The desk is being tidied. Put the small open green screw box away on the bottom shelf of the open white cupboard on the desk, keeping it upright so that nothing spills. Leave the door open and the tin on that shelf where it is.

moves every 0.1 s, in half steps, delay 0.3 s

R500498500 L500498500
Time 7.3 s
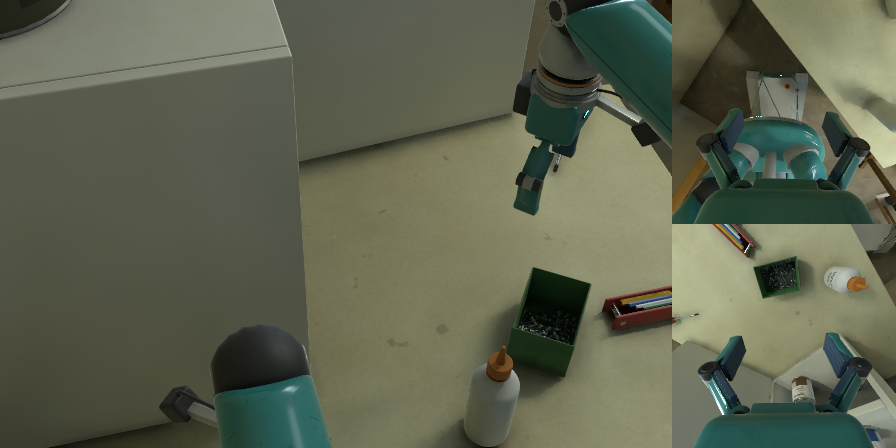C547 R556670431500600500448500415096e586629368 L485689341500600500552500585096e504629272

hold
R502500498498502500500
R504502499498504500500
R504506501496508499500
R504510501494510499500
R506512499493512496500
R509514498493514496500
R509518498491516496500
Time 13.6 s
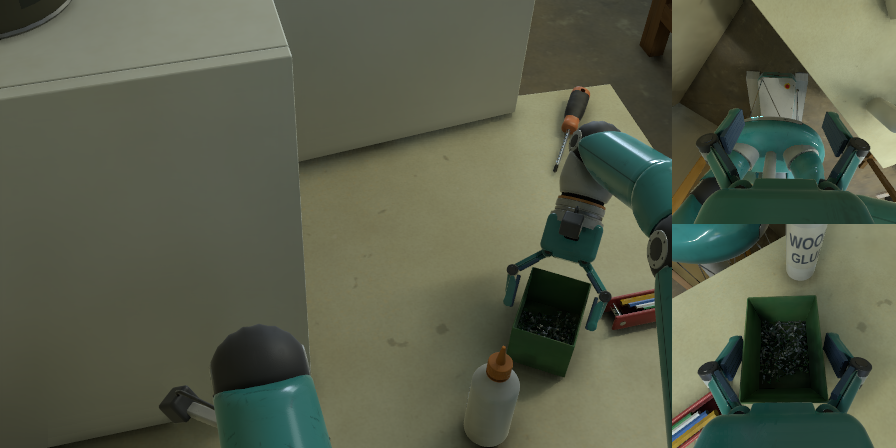C547 R566729427471564429407500537096e590667401 L485689341500600500552500585096e504629272

hold
hold
hold
hold
hold
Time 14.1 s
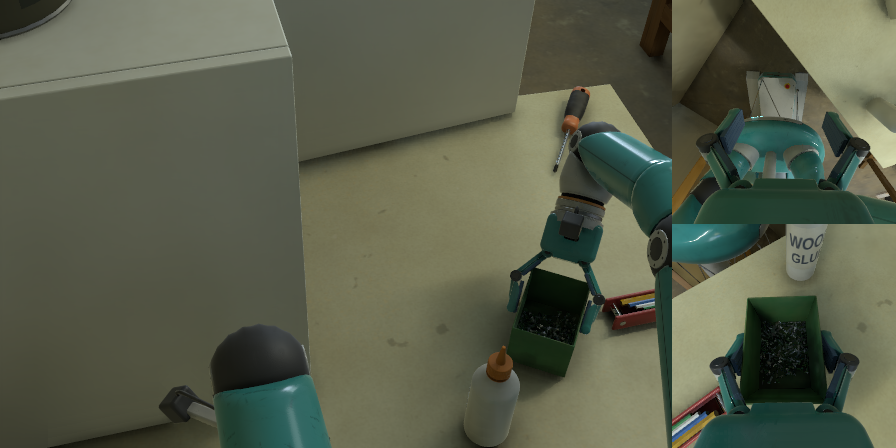C547 R566729427472564429407500537080e590667401 L485689341500600500552500585096e504629272

hold
hold
R500496500
R500494500
R502490498
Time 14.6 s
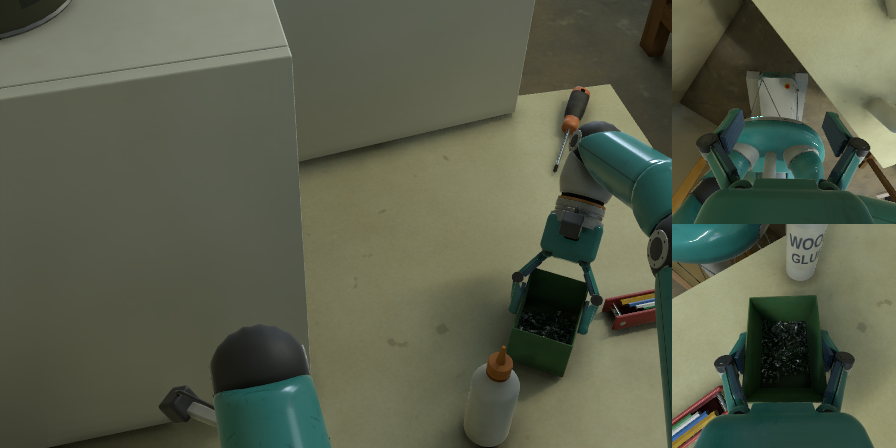C547 R566729427472564429407500537078e590667401 L485689341500600500552500585096e504629272

R502488498
R500486500
R498484502
R496482501500502500500
R495480503
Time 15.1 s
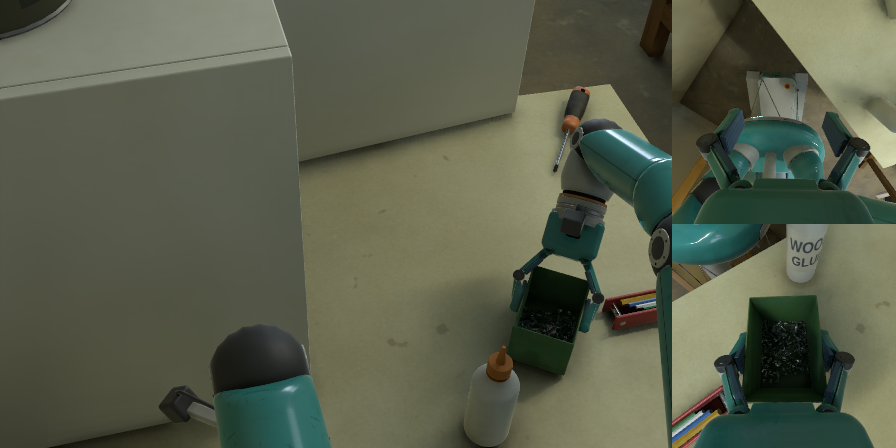C547 R567728427472564429407500537078e590666401 L485689341500600500552500585096e504629272

R493480507500504500500
R490480508500508500500
R488482510500510500500
R485482513500510500500
R483484515500512500500
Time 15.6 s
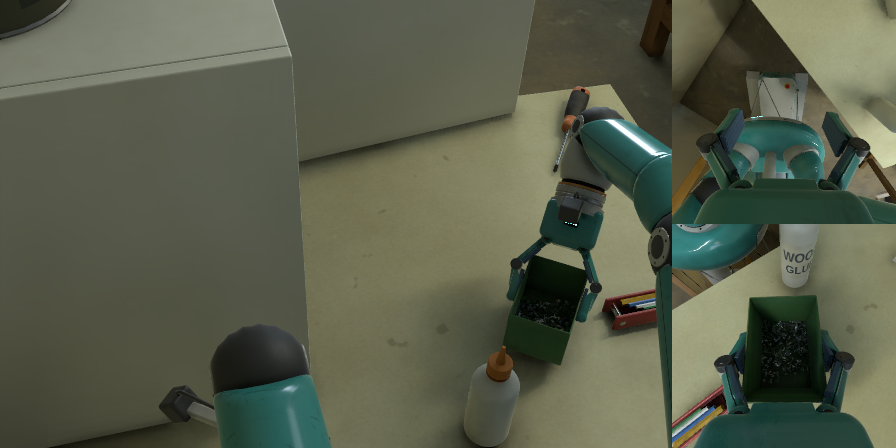C547 R565723428470564430408500540077e589665400 L485689341500600500552500585096e504629272

R479486514500514500500
R474486515500516502500
R472488519500516502500
R467490520500518500500
R461490521500518500500
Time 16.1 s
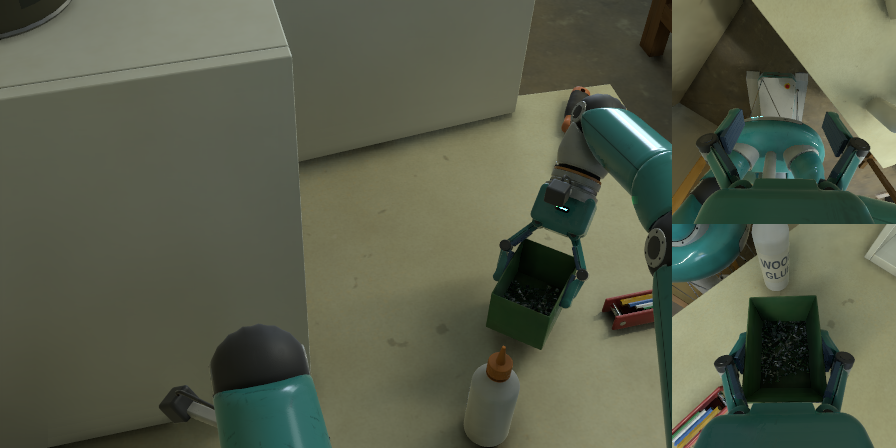C547 R560720432462564434413500550077e589666400 L485689341500600500552500585096e504629272

R459492520500520500500
R455494521500522500500
R453496521500522502500
R451496521500520500500
R451498521500522500500
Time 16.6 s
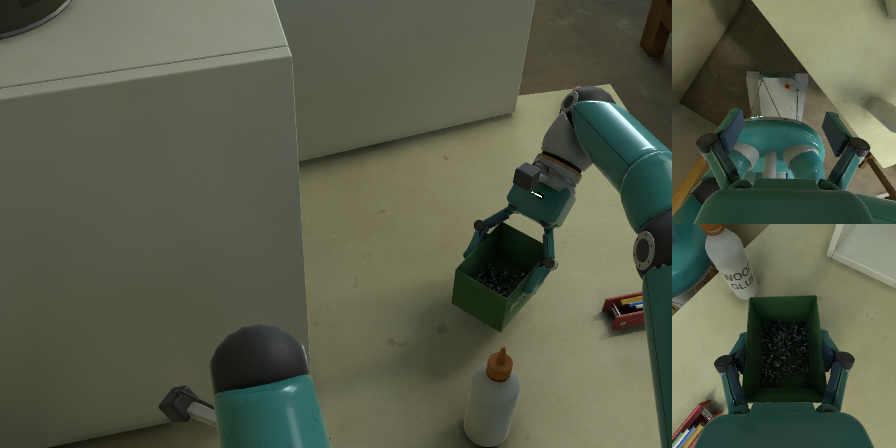C547 R549718438451564441424500565077e587668401 L485689341500600500552500585096e504629272

R449500520502522500500
R447502518502522500500
R446502515500522500500
R447502511500522502500
R447504509500522500500
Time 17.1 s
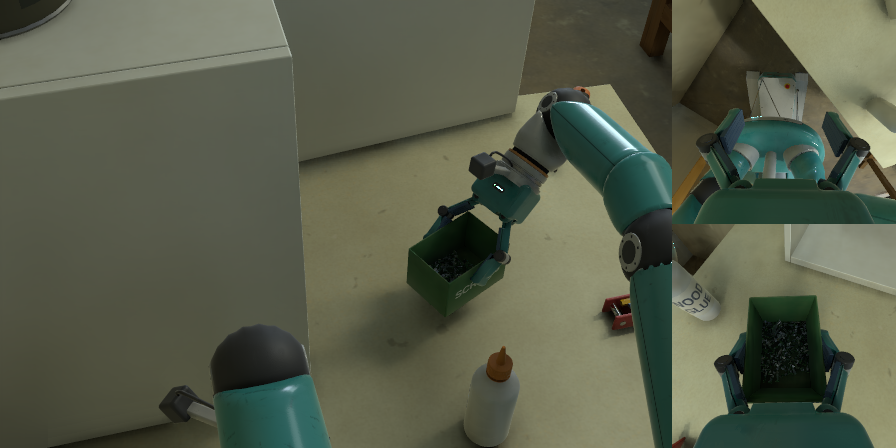C547 R535718444440564453438500579077e583668401 L485689341500600500552500585096e504629272

R447502508500520500500
R448502506502518500500
R451500502502518500500
R453500499500518500500
R458500497500516500500
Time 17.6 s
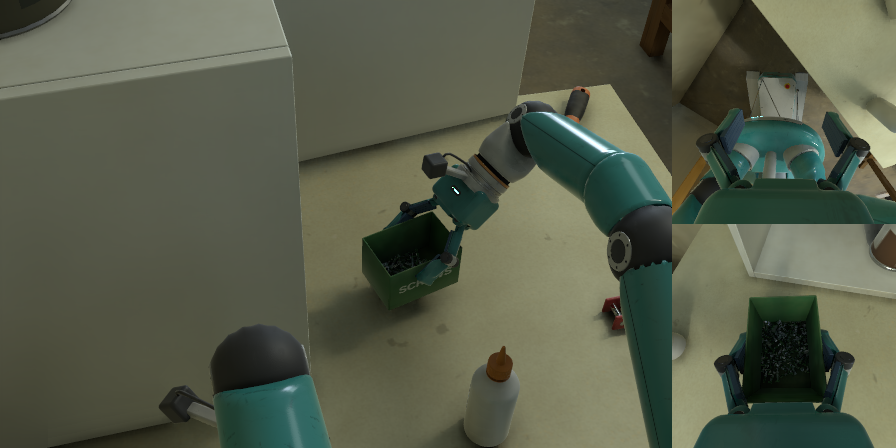C547 R519720447432564465455501589077e579665400 L485689341500600500552500585096e504629272

R462498498502514500500
R466498497502512500500
R469500494500512500500
R473498492500510500500
R481496494500508500500
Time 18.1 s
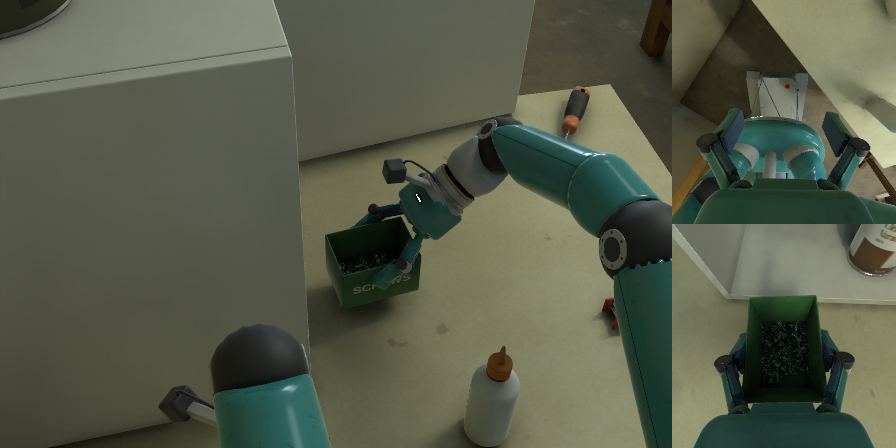C547 R507721447427564477469500595077e575660397 L485689341500600500552500585096e504629272

R489496496
R492498498500502502500
R496498499
hold
hold
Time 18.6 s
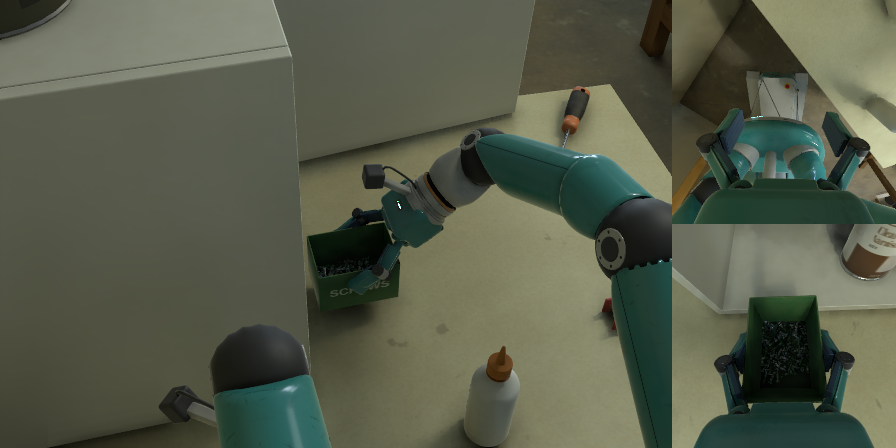C547 R501721445426564482476500597077e573658395 L485689341500600500552500585096e504629272

hold
hold
hold
hold
hold
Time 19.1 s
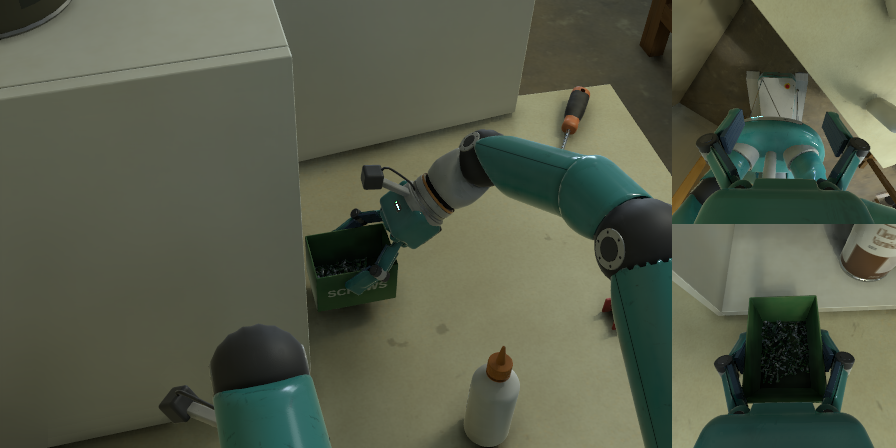C547 R500722445425564482477500597077e573658395 L485689341500600500552500585096e504629272

R498496498
R493496496
R483496494
R475498493
R467498491
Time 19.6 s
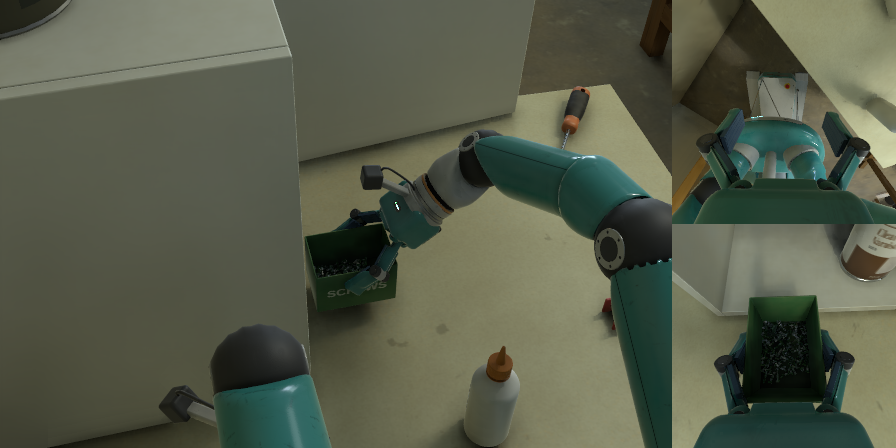C547 R500722445425564482477500597077e573658395 L485689341500600500552500585096e504629272

R463498490
R461498490
R455496489
R450496486
R446496485
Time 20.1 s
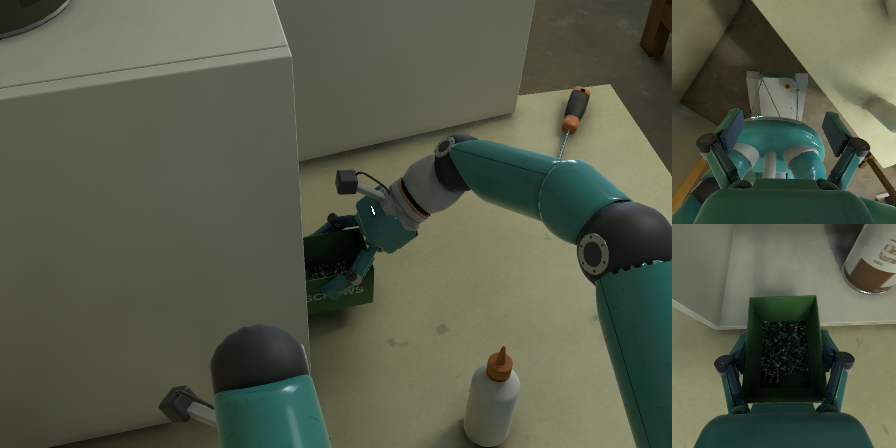C547 R491722443425564482477500597077e569659395 L485689341500600500552500585096e504629272

R446496485
R448496487
R446496487
R446496487
R450496486
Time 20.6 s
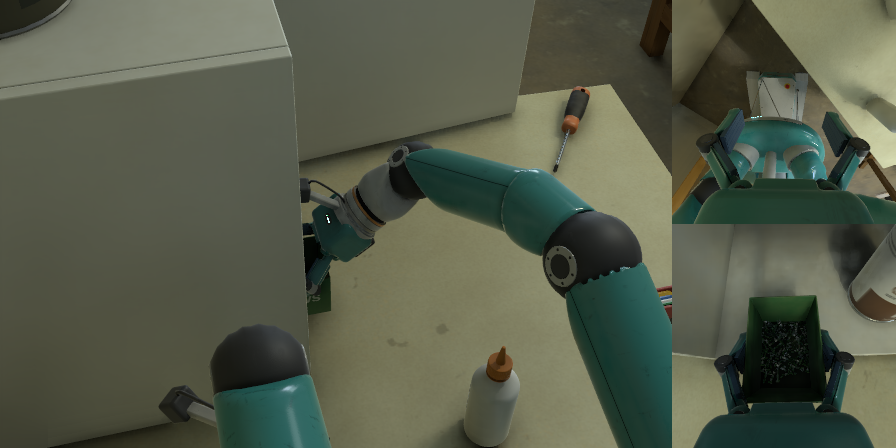C547 R477722439425564482476500597077e561661394 L485689341500600500552500585096e504629272

R452496486
R457496489
R463498490
R467498491
R473498492
